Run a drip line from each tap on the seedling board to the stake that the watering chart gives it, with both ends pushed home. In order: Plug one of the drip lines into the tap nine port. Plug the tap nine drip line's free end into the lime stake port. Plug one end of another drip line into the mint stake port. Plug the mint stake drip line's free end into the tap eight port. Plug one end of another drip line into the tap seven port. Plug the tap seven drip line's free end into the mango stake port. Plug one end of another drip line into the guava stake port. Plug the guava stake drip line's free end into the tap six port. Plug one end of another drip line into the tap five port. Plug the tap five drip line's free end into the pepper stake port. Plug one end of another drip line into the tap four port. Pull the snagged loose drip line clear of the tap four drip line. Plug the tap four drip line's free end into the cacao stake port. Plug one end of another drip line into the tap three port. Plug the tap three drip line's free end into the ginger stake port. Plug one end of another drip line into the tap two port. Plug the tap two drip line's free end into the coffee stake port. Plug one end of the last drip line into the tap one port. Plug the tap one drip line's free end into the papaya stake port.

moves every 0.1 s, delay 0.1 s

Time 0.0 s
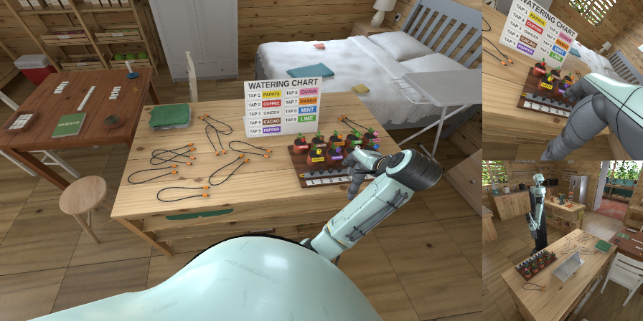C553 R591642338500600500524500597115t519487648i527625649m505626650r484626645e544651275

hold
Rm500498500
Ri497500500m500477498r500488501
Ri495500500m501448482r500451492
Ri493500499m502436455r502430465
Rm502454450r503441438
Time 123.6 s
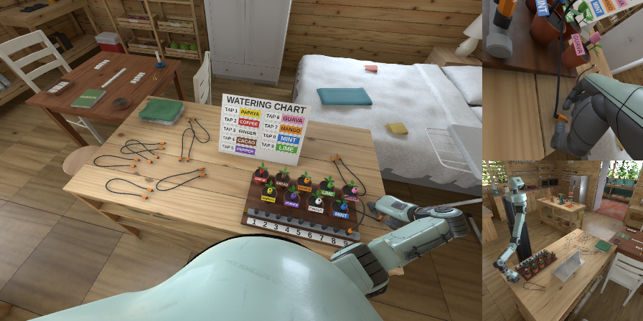C553 R645700326526596502450511586014t522532629i523580631m508552589r487549578e569636269

Rm500500501
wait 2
R500493500500501500500
R501485500
R500478500499503500500
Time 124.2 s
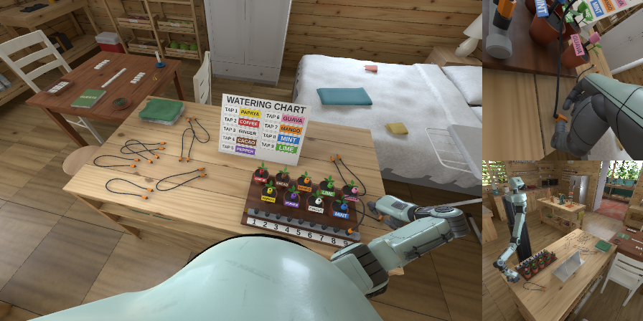C553 R645699326526596502451511586014t522533629i523580631m508552590r487549580e569636268

R499473499498506500500
R497473499497510501500
R495477499497515501500
R494484498496517501500
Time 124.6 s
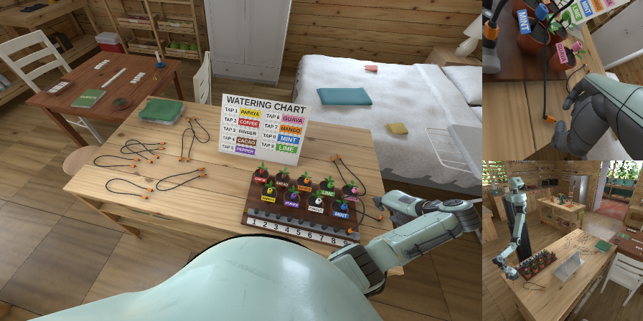C553 R644688325526596497459513590014t522533629i523580631m508552590r487549580e567638269

R494489497496517501500
R495493497497517501500
R496494497498517501500
R495494498498517501500
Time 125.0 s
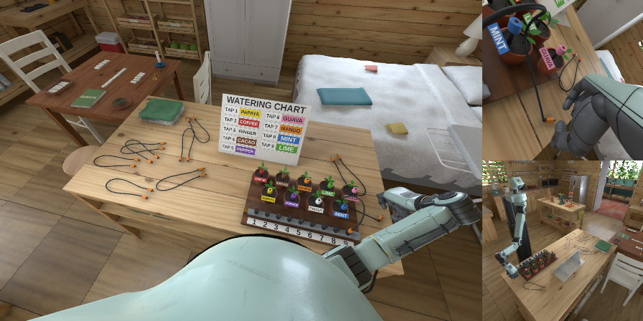C553 R642682323523596486484518597014t522533629i523580631m508552590r487549580e562642269

R495494498498518501500
R495494497499518501500
R496494496500517501500
R496494497500517501500
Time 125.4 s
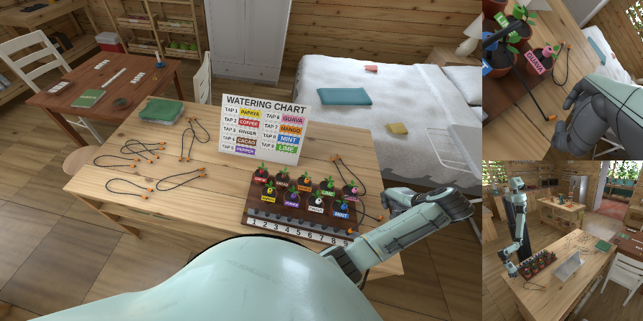C553 R640680322516596479511520597014t522533629i523580631m508552590r487549580e558645269

R496495497501517500500
R495494497501517500500
R495494497501517500500
R496494496502517500500
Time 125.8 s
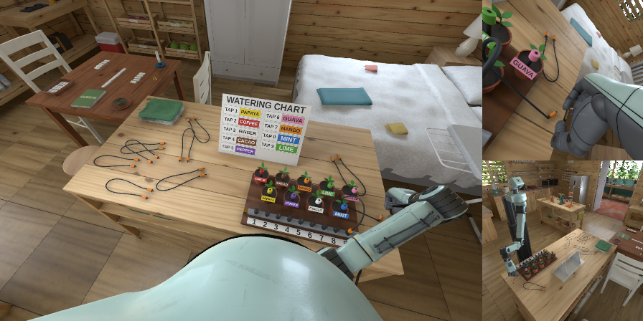C553 R638677320509597477536518591014t522533629i523580631m508552590r487549580e554648268

R496494496502517500500
R496493496503517500500
R495494496503517499500
R495494497503517499500
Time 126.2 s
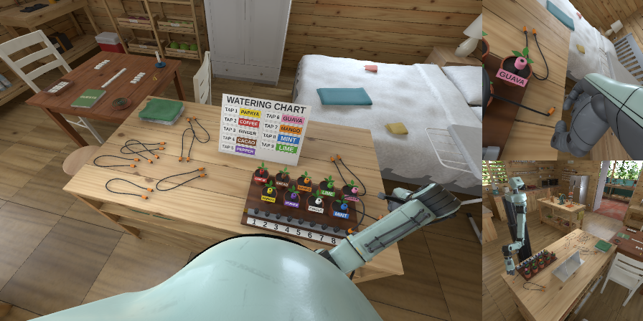C553 R636674318503598479559515579014t522533629i523580631m508552590r487549580e550651268

R496495497504516500500
R497496497504516500500
R498496497504517499500
R499497499504517500500
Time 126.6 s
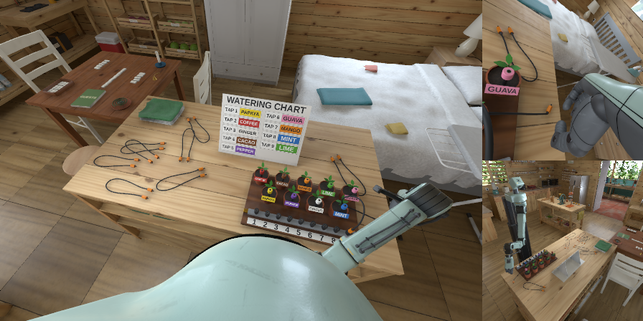C553 R634672317499599485578510562014t522533629i523580631m508552590r487549580e546653267

R500499500504517501500
R503500502503517500500
R504501503503517501500
R505502503503517501500
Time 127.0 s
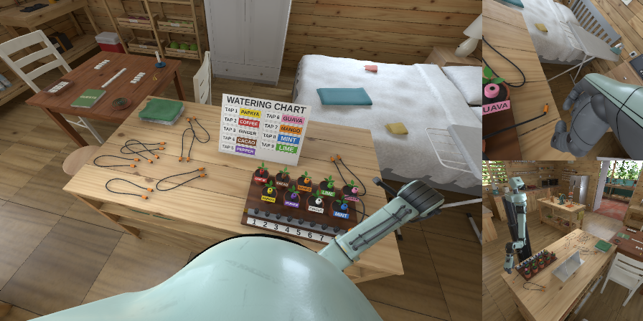C553 R634671317496600492591507540014t522533629i523580631m508552590r487549580e544654268

R505504503503516501500
R504505503503516501500
R505505503503517500500
R506506503503517500500
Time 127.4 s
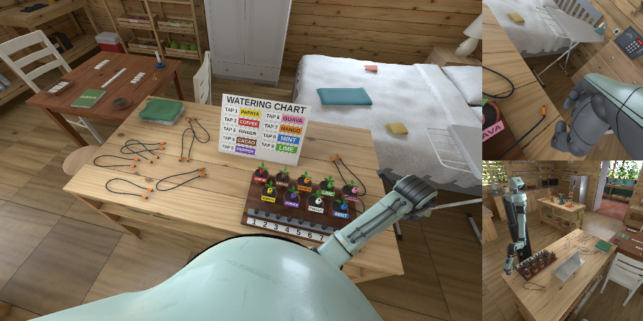C553 R636673318492600499598508515014t522533629i523580631m508552590r487549580e545653270

R506506503503517500500
R505506502503517499500
R505506502503517499500
R505506503503517498500
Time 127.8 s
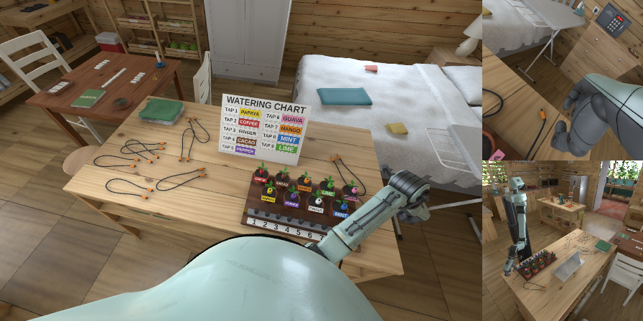C553 R639676319493600506599507489014t522533629i523580631m508552590r487549580e545652273

R505506503503517498500
R505506503503517497500
R505506503502517496500
R504507503502517496500
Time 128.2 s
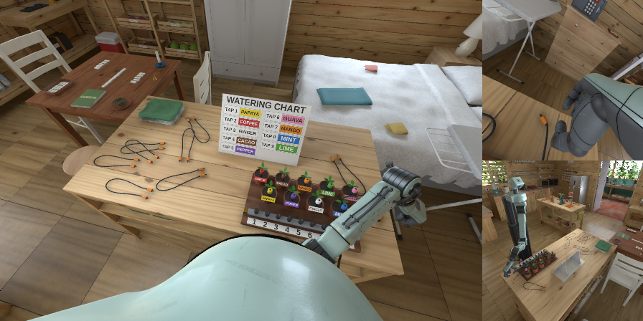C553 R641678320499599512593506464014t522533629i523580631m508552590r487549580e546650275

R504508504502516496500
R505510504502516495500
R504511504502516495500
R504513503502514495500
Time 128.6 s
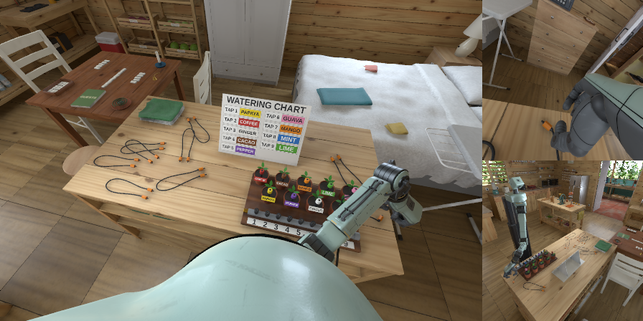C553 R644682322508599514581502441014t522533629i523580631m508552590r487549580e546649279

R503515502501511496500
R502515501501509497500
R501513501501506498500
R500508501500503499500
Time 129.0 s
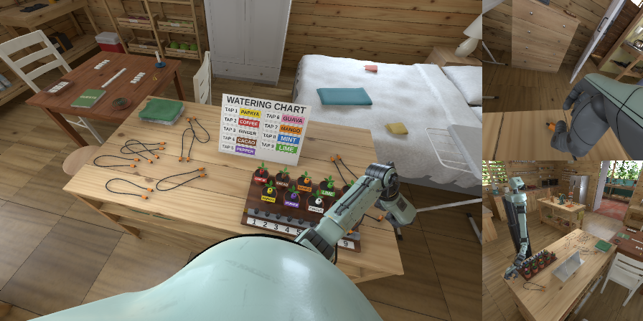C553 R645688323517598514569499427014t522533629i523580631m508552590r487549580e546648281

R500502500
hold
hold
R500503500
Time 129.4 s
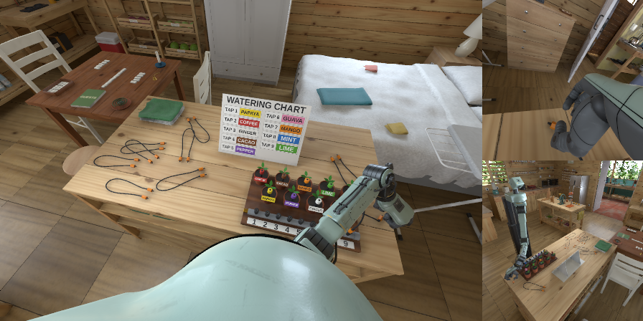C553 R645690323518597514567498425014t522533629i523580631m508552590r487549580e546648282

R500506501
R499508501
R499510500
R498514499
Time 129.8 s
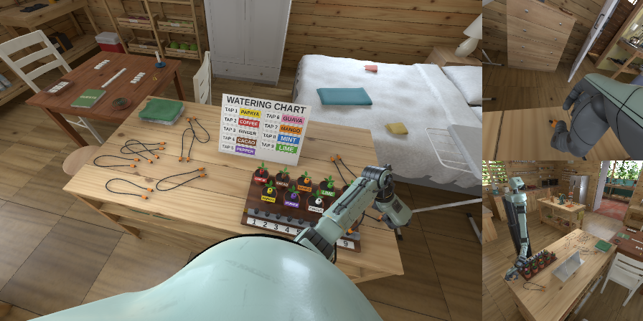C553 R645693323518597514567498425014t522533629i523580631m508552590r487549580e546648282

R498517499500501499500
R499516499
R500512499500500500500
R500508499
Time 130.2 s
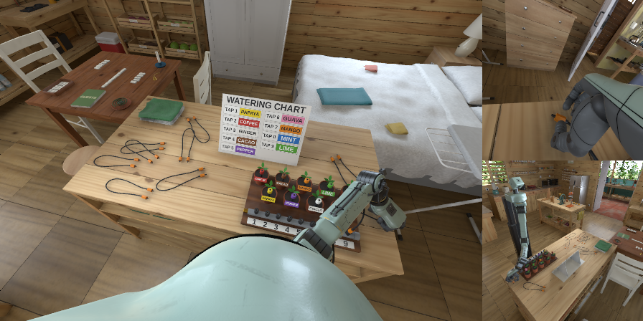C553 R645700323519597513566498425014t522533629i523580631m508552590r487549580e545648281

R500506499
hold
R500501500
hold
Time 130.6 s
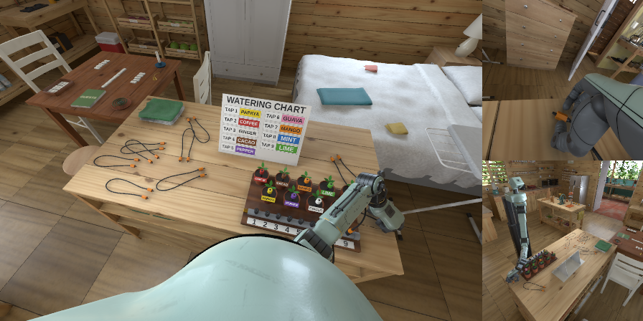C553 R645702323519597513566498425014t522533629i523580631m508552590r487549580e545648281

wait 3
R500501500
hold
R500501500
R500501500
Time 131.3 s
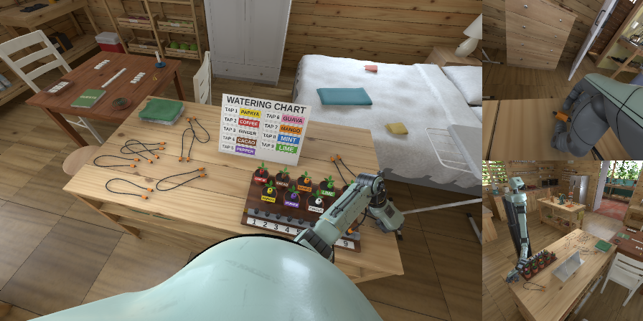C553 R645703323519597513566498425014t522533629i523580631m508552590r487549580e545648281

R500502500
hold
R499501500
hold
R500502500t500499500
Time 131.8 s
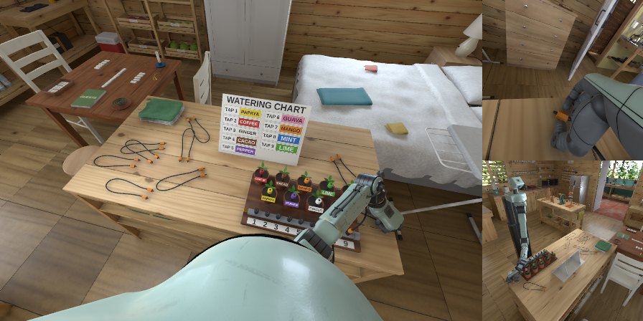C553 R645703323519597514566498425013t522533629i523580631m508552590r487549580e545648281

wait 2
Rt500501501i500498500
Rt500504501i501495500
hold
Rt500504500i501495500
R500501499i500495500
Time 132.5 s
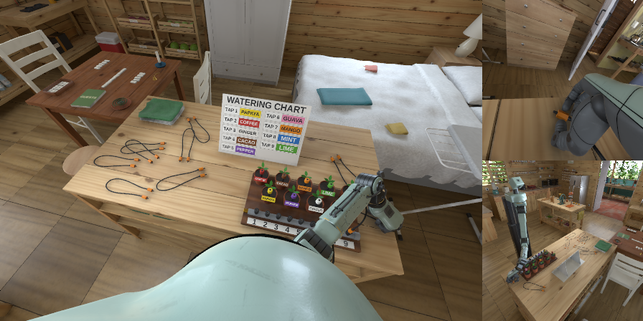C553 R645703323519597514566498425009t522536629i524576631m508552590r487549580e545648281

Rt500502500i500495500
Rt500502500i501495500
Rt500503500i501495500
R500501500t500499500i500499499
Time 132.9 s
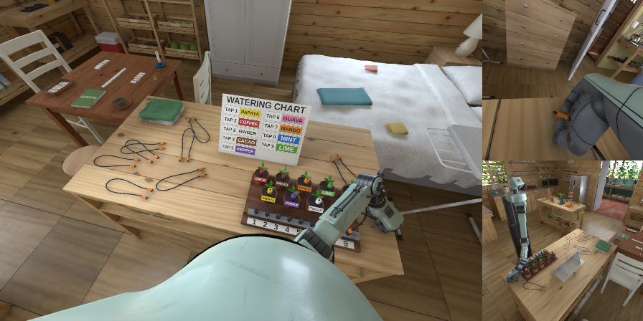C553 R645703323518597514566498425004t523538628i524570631m508552590r487549580e545649281

Rt500501499i500498498m500500499r500500499
Rt500503498i500496497m500500496r500500496
Rt500504498i501495497
Rm500500496r500500496
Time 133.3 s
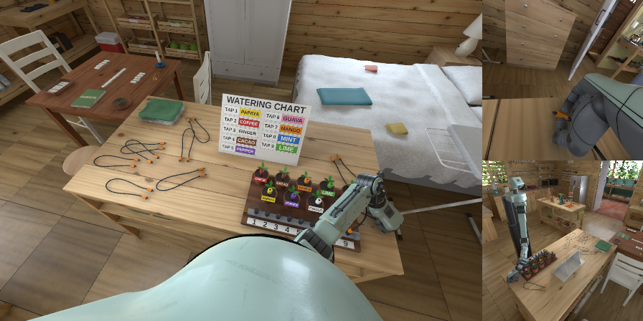C553 R645704323518597514566498425003t523538628i524569630m508552588r487549578e545648281

Rt500505498i501494498m500500496r500500497
R500498500t500503500i500497500m500500496r500500497
R500496500r500501498
R500494500m500501500r500501500
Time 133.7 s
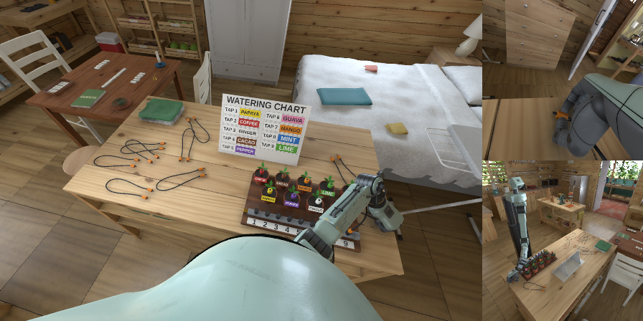C553 R645703323519597514566498425002t522539628i525568630m508552583r487549574e545648281

R500492501t501504499i501496499m500500501
R500490501t501505498i501495498
R501489500t500506498i501494497m500500499r500500499
R501493500m500501497r500501497
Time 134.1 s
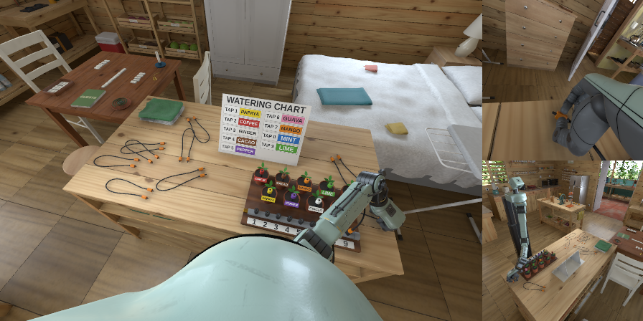C553 R645700323519597514566498425001t523540628i525567631m508552583r487550573e545648281

Rm500500496
Rm500500496r500501497
Rr500501497
R499499500m500501498
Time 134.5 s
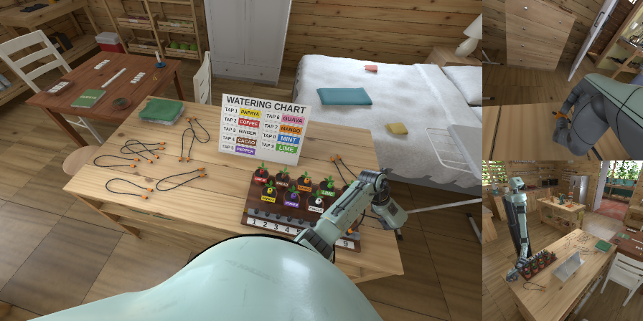C553 R645698323518597513566498425001t523540628i525567631m508553579r487551570e545648281

R500493499
R500486499500499500500
R499478500501498500500
R497472500501496500500
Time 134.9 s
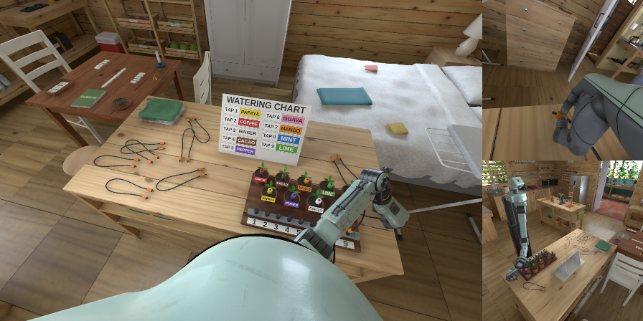C553 R645695323519597514567498425001t523540628i525567631m508554577r487552568e545648281

R496466500501491500500
R496464501501486500500t500507497i501493497m500500499
R495470502501484500500t501508497i502492496
R495478502501483499500t501509496i502491495
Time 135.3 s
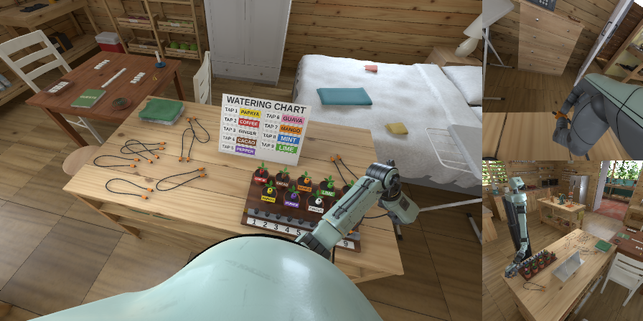C553 R644681323517597518576499435001t523540628i524567631m508554576r487552568e544650278

R495482502500482498500t501510495i502490494
R495483501500482498500t501511495i502488494
R496483502499483498500t501512494i502488493r500500499
R495483502498483497500
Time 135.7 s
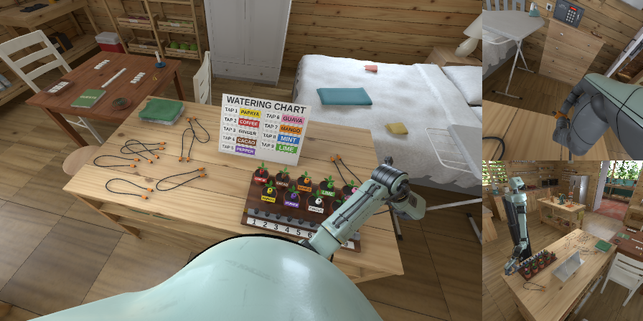C553 R641672324513597522591497458001t523541629i525567631m508554576r487552568e541653274

R495484503498483496500
R495484503498483496500t501511495i502489494
R495484502498483495500t501512494i502488493
R494485502498484494500
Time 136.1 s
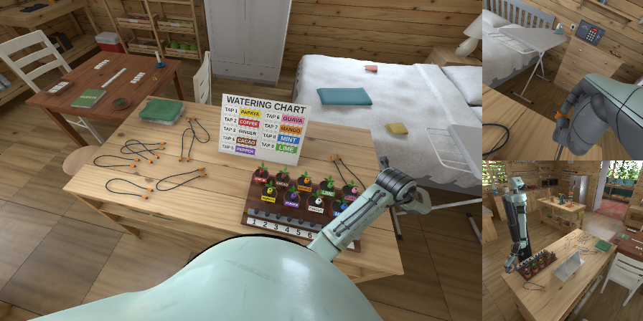C553 R640664326513597522598491483001t523541629i524567631m508554576r487552567e540655271

R494485502497484494500
R495484502496484494500
R494484503496485493500
R493485503496485492500
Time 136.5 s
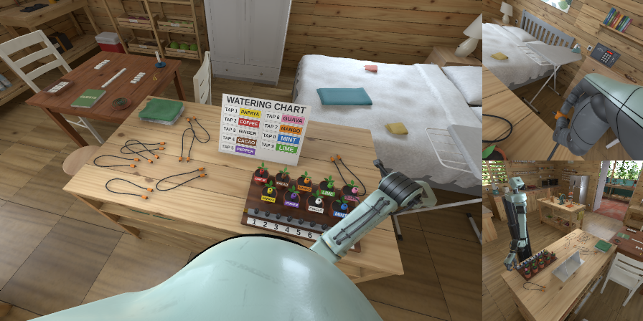C553 R637657327517596520598481509001t523541629i524567631m508554576r487552567e538656268

R493486503496485492500
R494485503496485492500t501511495i502489494
R493486503496485492500t501512494i502488493
R492487504496486491500
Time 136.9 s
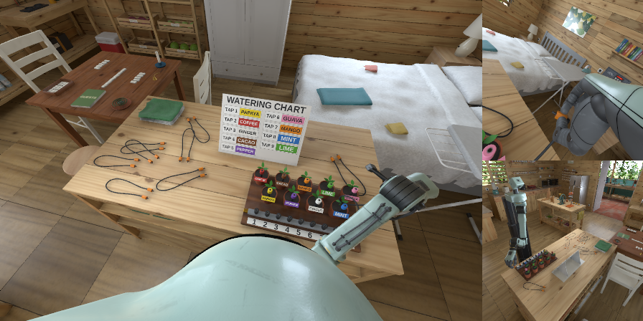C553 R635650328524595519590471533001t523541629i524567632m508554576r487552567e537657267

R491488505496486491500
R489489506495486491500
R489490505495486490500
R489491506496486490500
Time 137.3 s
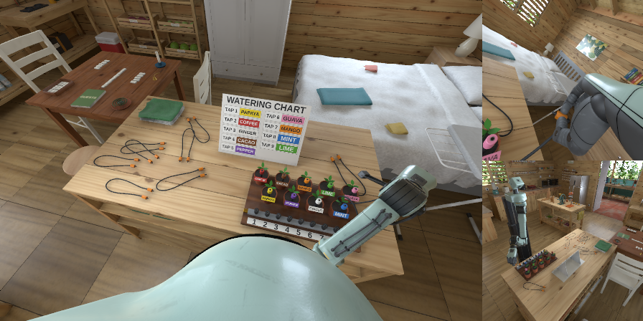C553 R631644331534592518576462554001t523541629i524567632m508554576r487552567e535659265

R488492506496487490500
R487492506495487490500
R487492506495487490500
R488492507496487489500t501511495i502489493
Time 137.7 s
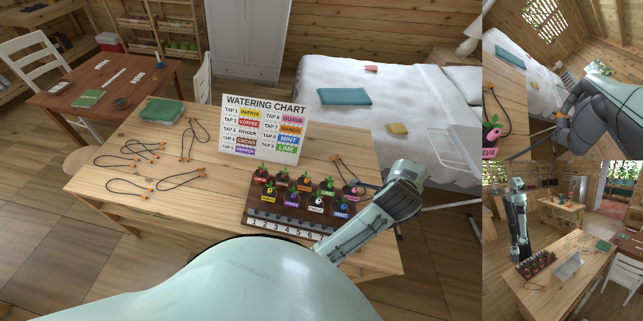C553 R626640333544588519556456571001t523541629i524567632m508554576r487552567e532660263

R487492507496487489500t502512494i503488492
R486492507496488488500
R486493506496488488500
R486493506496488488500
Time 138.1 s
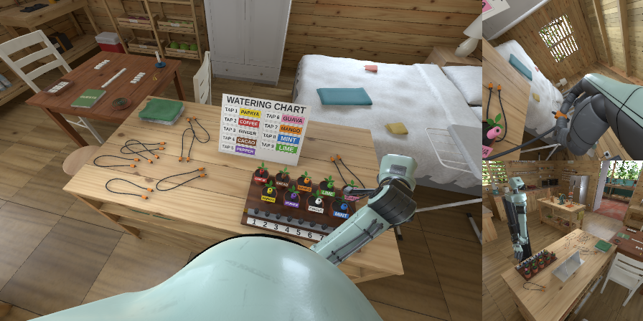C553 R621636337556580523533454582000t524541629i526567631m508554576r487552567e529661261

R486493506496488488500
R485494506496489488500
R484496506496489487500
R483498505496488487500
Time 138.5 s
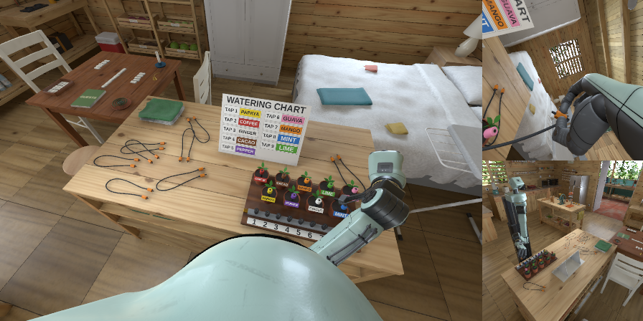C553 R614633340566570528509456589000t524541629i527567631m508554576r487552567e525663259

R483501504497488487500
R483503504497489487500
R482504505497489487500
R481504506497489487500
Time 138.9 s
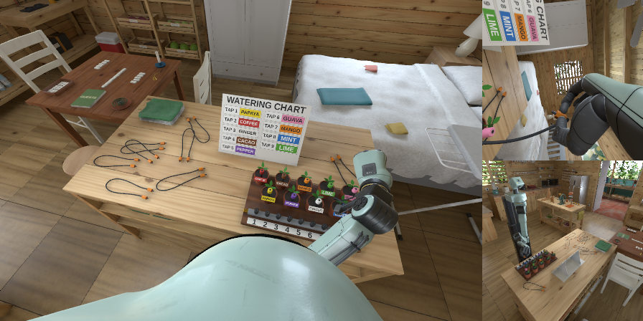C553 R607632342573557537484462591000t524541629i527567631m508554576r487552567e519665256

R481505506497490487500
R482506506497490486500
R484510505497490486500
R485514505497490486500
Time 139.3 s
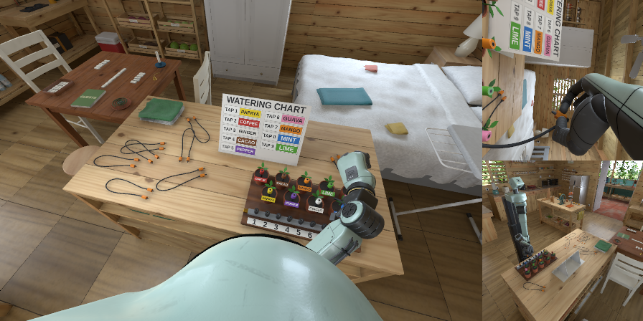C553 R598634346577543546463472589000t524541629i527567631m508554576r487552567e513666252

R487518505498490485500
R488524505498490485500
R490533505497491486500
R493539504497492487500t500511495i500488494
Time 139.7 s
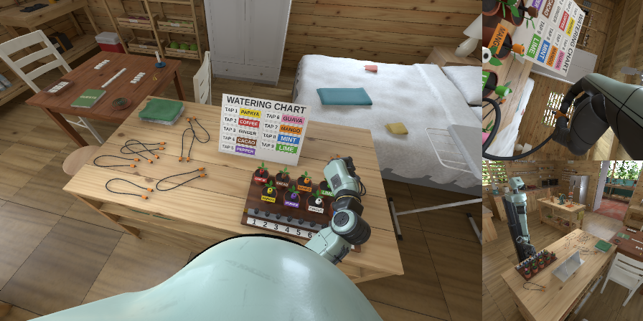C553 R592641348578528556445486582000t524541629i527567631m508554576r487552567e505667246

R495538503498494490500t500508497i499492496
R497532503499497494500t500506498i499494497
R499524503500498497500t500506497
R500518502
